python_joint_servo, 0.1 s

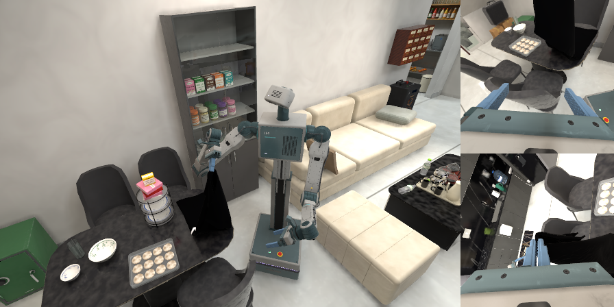R joints 44 43 136 53 -110 80, 530 -327 1403, 80 13 -59, -35 -70 -62, 3. L joints 35 -5 78 54 -102 -90, 665 27 1099, 1 -83 -56, -94 19 -29, 110. Torso joints 915. Camera 1448 114 2162, -79 -28 -55, -28 96 -8
right.servo_j([0.776, 0.742, 2.373, 0.933, -1.922, 1.390])
right.gripper.move(0.003)
left.servo_j([0.615, -0.079, 1.368, 0.935, -1.778, -1.570])
left.gripper.move(0.110)
torso.move(0.915)

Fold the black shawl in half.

right.servo_j([0.775, 0.744, 2.375, 0.935, -1.918, 1.391])
right.gripper.move(0.000)
left.servo_j([0.615, -0.079, 1.369, 0.936, -1.778, -1.570])
